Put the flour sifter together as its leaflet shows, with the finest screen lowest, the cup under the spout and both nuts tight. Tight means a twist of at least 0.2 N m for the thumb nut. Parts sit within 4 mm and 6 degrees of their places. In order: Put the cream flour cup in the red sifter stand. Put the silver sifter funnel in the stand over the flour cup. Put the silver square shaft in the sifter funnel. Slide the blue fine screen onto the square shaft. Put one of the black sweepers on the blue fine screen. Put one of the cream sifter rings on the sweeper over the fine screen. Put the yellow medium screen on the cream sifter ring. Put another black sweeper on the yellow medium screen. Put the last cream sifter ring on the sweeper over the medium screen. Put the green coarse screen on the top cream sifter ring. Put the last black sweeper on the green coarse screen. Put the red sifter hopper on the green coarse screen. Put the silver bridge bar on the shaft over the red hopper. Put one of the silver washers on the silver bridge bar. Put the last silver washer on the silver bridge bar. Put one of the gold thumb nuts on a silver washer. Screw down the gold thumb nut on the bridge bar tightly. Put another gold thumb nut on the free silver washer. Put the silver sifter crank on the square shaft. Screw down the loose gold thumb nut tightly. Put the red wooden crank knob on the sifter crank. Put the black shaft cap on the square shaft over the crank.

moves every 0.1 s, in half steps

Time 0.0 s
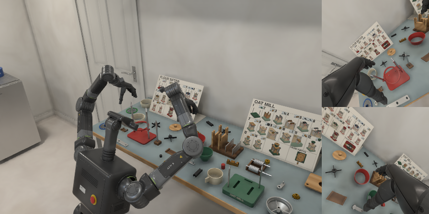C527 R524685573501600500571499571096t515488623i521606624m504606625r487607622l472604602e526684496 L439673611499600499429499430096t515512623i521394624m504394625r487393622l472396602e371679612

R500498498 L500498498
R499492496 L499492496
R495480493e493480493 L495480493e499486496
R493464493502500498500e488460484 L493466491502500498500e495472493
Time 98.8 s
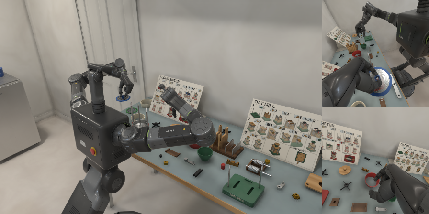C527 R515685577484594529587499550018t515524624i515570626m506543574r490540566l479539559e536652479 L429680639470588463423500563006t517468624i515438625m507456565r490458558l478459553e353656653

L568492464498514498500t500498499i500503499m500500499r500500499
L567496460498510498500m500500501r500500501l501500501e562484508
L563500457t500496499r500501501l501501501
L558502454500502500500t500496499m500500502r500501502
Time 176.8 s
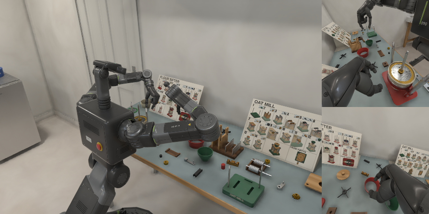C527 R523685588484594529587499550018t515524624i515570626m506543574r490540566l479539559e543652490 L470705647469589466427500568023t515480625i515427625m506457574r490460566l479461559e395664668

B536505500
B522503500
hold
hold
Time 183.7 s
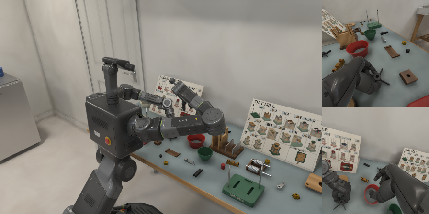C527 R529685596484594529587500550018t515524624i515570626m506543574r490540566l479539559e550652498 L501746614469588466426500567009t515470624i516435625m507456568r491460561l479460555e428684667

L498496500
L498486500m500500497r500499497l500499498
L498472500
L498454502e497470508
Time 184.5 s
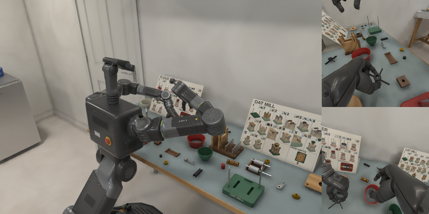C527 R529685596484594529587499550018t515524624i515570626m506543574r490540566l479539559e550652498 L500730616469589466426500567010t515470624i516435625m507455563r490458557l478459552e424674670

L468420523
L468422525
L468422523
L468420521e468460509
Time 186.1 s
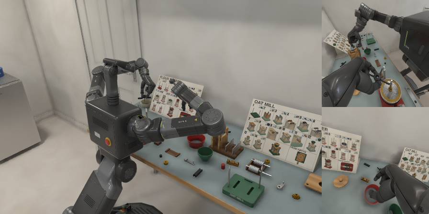C527 R529686596484594529587500550018t515524624i515570626m506543574r490540566l479539559e550653498 L461678630469589466426500567010t516470624i516435625m507455563r490457556l478458551e386652675

L440500460
L458518471
L478528484
L493528495
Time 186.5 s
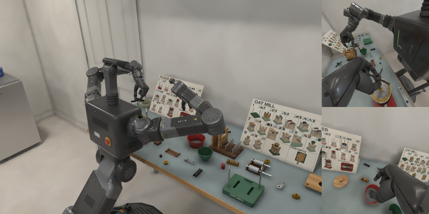C527 R529685596484594529587499550018t515524624i515570626m506543574r490540566l479539559e549652498 L452681623469589466426500567010t516470624i516435625m507455563r490457556l478458551e378654674

L498522500
hold
L498502498
hold
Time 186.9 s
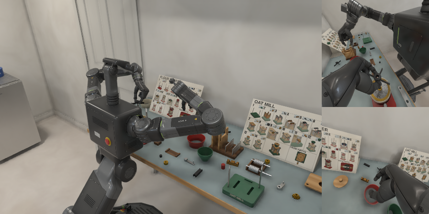C527 R529685596484594529587499550018t515524624i515570626m506543574r490540566l479539559e549652498 L452684623469589466426500567010t516470624i516435625m507455563r490457556l478458551e377655674

hold
L500498500
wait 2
L500500498
hold
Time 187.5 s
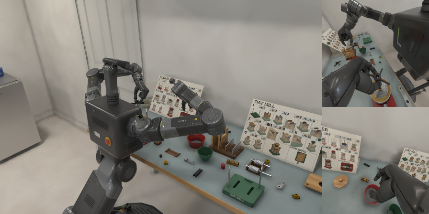C527 R529685596484594529587499550018t515524624i515570626m506543574r490540566l479539559e549652498 L452684623469589466426500567010t516470624i516435625m507455563r490457556l478458551e377655674

hold
L500498500
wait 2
L500500498
L500502498500502498500
L500504500
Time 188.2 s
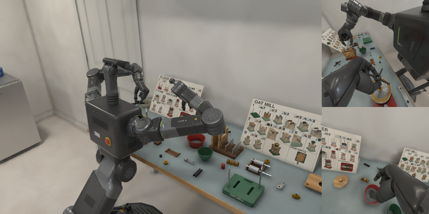C527 R529685596484594529587499550018t515524624i515570626m506543574r490540566l479539559e549652498 L453684623469589466426500568010t516470624i516435625m507455563r490457556l478458551e378656674

L500504500502502498500
L500508500
L500510498
L498510500
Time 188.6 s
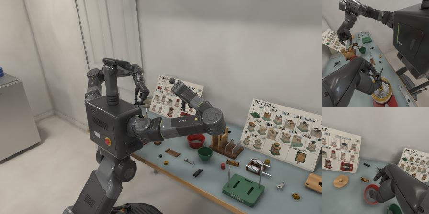C527 R529685596484594529587499550018t515524624i515570626m506543574r490540566l479539559e549652498 L453686624469589467427500568010t516470624i516435625m507455563r490457556l478458551e378656675

L498510500
L498510500
L500510498
L500510500
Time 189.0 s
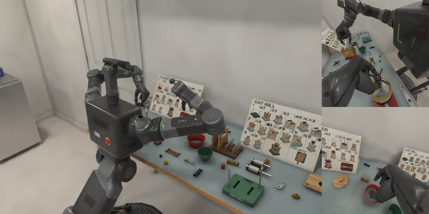C527 R529685596484594529587499550018t515524624i515570626m506543574r490540566l479539559e549652498 L453689624469589467427500568010t516470624i516435625m507455563r490457556l478458551e378657675

L498512500
L498512500
L498510498
L498508498
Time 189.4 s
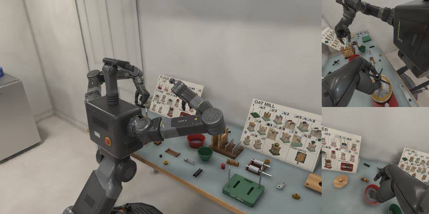C527 R529685596484594529587499550018t515524624i515570626m506543574r490540566l479539559e549652498 L453691624469589467427500568010t516470624i516435625m507455563r490457556l478458551e377658675

L498510500
L500508500
L500506500
L500504498
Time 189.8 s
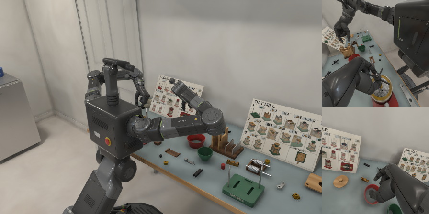C527 R529685596484594529587499550018t515524624i515570626m506543574r490540566l479539559e549652498 L453693624469589467427500568010t516470624i516435625m507455563r490457556l478458551e377659675

L498502498
hold
hold
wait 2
L500502500
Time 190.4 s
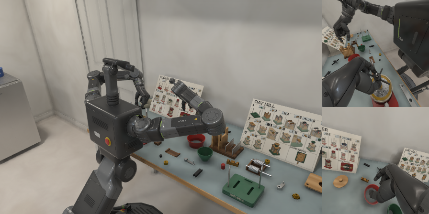C527 R529685596484594529587499550018t515524624i515570626m506543574r490540566l479539559e549652498 L453694624469589467427500568010t516470624i516435625m507455563r490457556l478458551e377659675

L500508500
L498514500
L498520500
L498524500
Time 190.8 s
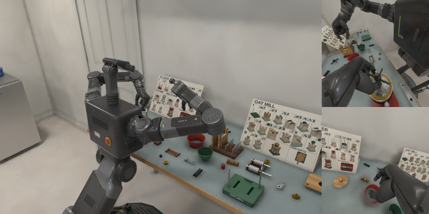C527 R529685596484594529587499550018t515524624i515570626m506543574r490540566l479539559e549652498 L453697624469589467427500568010t516470624i516435625m507455563r490457556l478458551e377661675

L498528500
L498530500e500504500
L500530498
L500528498500500500500
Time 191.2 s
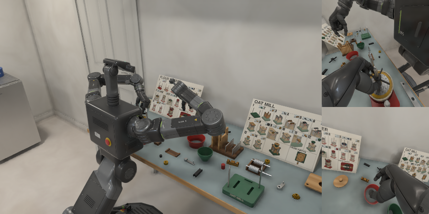C527 R529685596484594529587500550018t515524624i515570626m506543574r490540566l479539559e550653498 L453704624469589467427500568010t516470624i516435625m507455563r490457556l478458551e377662675

L498528500
L498528500
L500526500
L500522500
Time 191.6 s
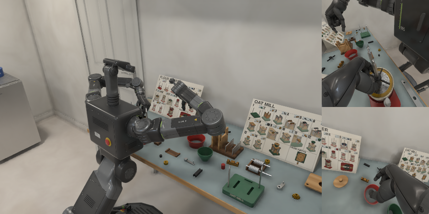C527 R529685596484594529587499550018t515524624i515570626m506543574r490540566l479539559e550652498 L453710624469589467427500568010t516470624i516435625m507455563r490457556l478458551e377665675

L500518500
L498512498
L498508498
hold
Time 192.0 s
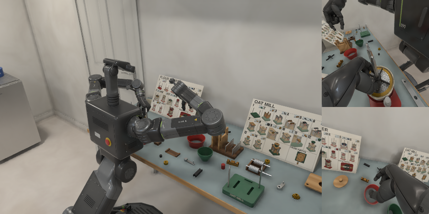C527 R529685596484594529587499550018t515524624i515570626m506543574r490540566l479539559e550652498 L453713624469589467427500568010t516470624i516435625m507455563r490457556l478458551e377666676

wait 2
Lt500495499i500505499
Lt500499500i500501500
Lt500501500i500499500
Lt500502500i500498500
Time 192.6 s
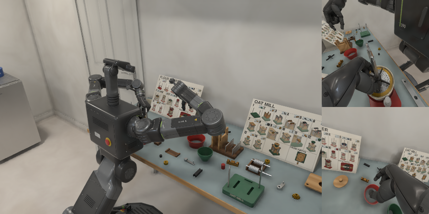C527 R529685596484594529587499550018t515524624i515570626m506543574r490540566l479539559e550652498 L453713624469589467427500568012t516472624i516434625m507455563r490457556l478458551e377666676

Lt500502500i500498500
Lt500503500i500497500
Lt500506500i500495500m500501504r500502503l500502503
Lm500502507r500503504l500501503
Lt499505500m500502508r500501505l501502506
